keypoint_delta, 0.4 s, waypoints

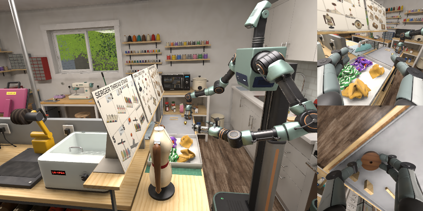R 296 672 1705, 0 100 0, -66 0 -75, 38, tips 0 -27 145, 12 29 146, -12 28 146. L 248 433 975, -53 0 85, 85 0 53, 99, tips 0 59 146, 12 -58 147, -12 -58 147. Base. Camera 692, -1 29 96, 100 4 0

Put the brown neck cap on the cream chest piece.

R498476498491500489511500512t500512497i500489498m500490498 L500500500500500501500500501t500500500i500500500m500501500 B500500500
